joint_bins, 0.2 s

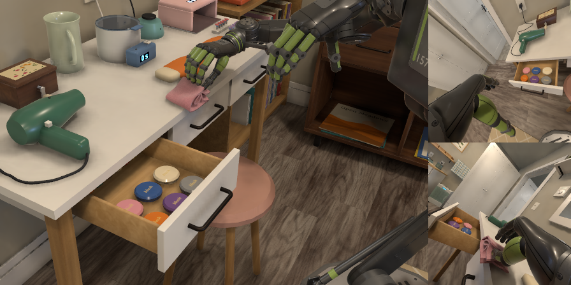R joints -28 53 28 91 136 -49 -87, 420 -457 164, 55 36 -75, 62 42 66, 22, tips 15 29 124, 21 65 125, 4 65 125, -13 66 122, -28 68 109. L joints 119 12 -87 121 83 -95 109, 359 -50 385, 0 0 -100, -100 0 0, 96, tips 15 12 123, 21 -106 124, 4 -106 125, -13 -107 122, -28 -104 102. Torso joints 338. Camera 728 600 706, -26 -79 -55, -96 28 5

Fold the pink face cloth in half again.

131 131 123 128 125 132 131 58 128 128 128 128 128 128 128 128 128 128 128 128 128 128 128 128 128 128 128 128 128 128 255 128 128 128 128 128 128 128 128 128 128 128 128 128 128 128 128
